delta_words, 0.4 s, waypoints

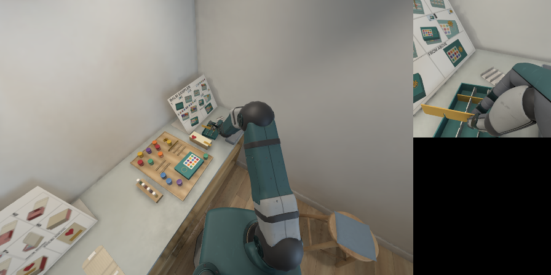R 42 721 670, -55 78 30, 53 5 85, 0, tips 15 39 125, 17 51 126, 6 43 68. Base. Head 9 51. Camera 815, 0 78 63, 100 0 0

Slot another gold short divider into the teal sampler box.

R right 30 down 28 away 42 tipnear 1 cw 2 tipright 1t500505498i500496499m500500500 B500500501
